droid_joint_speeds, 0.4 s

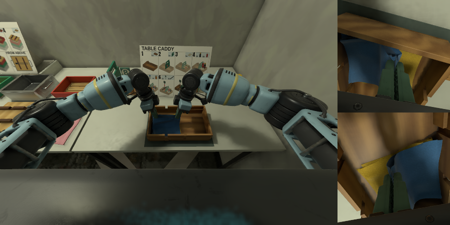R joints 92 23 -84 86 89 -80 -27, 484 -45 73, -13 24 -96, -99 0 14, 3. L joints 85 25 -74 88 83 -87 -30, 486 68 73, -13 -24 -96, 99 -1 -13, 2. Torso joints 476. Base. Head 0 52. Camera 141 0 539, 62 0 -79, 0 -100 0

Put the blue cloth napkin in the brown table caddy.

[-0.03, -0.06, 0.00, -0.19, 0.00, 0.02, -0.13, 1.00, -0.01, -0.07, -0.01, -0.19, -0.01, 0.02, -0.12, 1.00, 0.000, 0.000, 0.000, 0.000, 0.00, 0.00]
